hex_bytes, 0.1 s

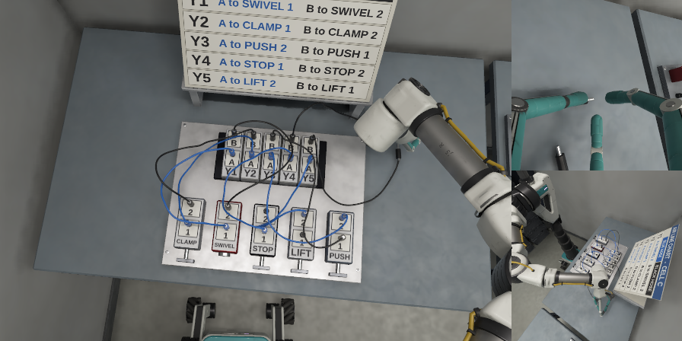R 395 1021 378, 57 76 31, 69 -23 -69, 26, tips 0 -20 199, 17 9 200, -17 10 200. Base. Camera 1083, -1 97 24, 100 1 0

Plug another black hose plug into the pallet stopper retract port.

7E37D784A8008117F5D99800800800800800800800800800800800800
